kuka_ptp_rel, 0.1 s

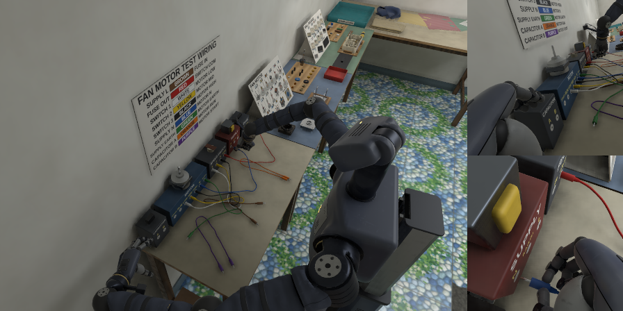R joints 85 60 -118 76 -113 50 -39, 590 -496 40, 43 30 -85, -12 -92 -38, 1, tips 18 34 107, 19 56 108, 7 44 67, -10 42 59, -22 40 54. L joints 64 31 -56 28 132 -85 -75, 638 242 152, -16 -58 -80, -44 76 -47, 96, tips 15 12 123, 21 -106 124, 4 -106 125, -13 -107 122, -28 -104 102. Torso joints 733. Camera 188 613 1166, 25 -67 -70, -93 -37 1

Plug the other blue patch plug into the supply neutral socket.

R: PTP_REL {A1 -0.04, A2 -0.13, A3 0.05, A4 -0.28, A5 0.17, A6 -0.03, A7 -0.21}
R: GRIP(0.0)
